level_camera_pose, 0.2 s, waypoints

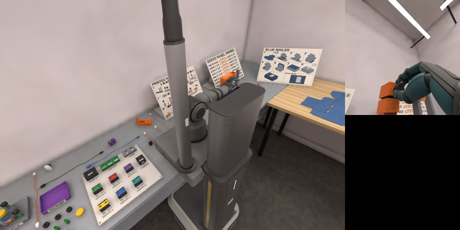R 353 581 1067, -63 0 78, 39 -87 31, 13, tips 12 24 104, 20 48 105, 5 52 105. Base. Camera 785, -7 62 78, 99 11 0
R588645517437500578539413531013t500500500i500500500m500500500 B500500500

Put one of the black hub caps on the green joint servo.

R588645517437500578539413531000t501512497i499494498m500493497
